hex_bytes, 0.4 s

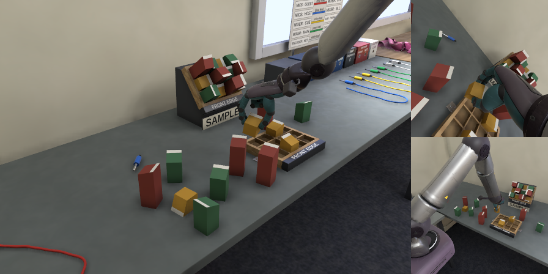R 132 394 843, -12 98 15, -87 -18 46, 33, tips 14 22 124, 23 70 125, 6 70 125, -10 42 56, -22 42 51. Base. Camera 502, 0 46 89, 100 0 0

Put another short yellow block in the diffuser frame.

73566D8858A6718AEACF3800800800800800800800800800800800800800800800800800800
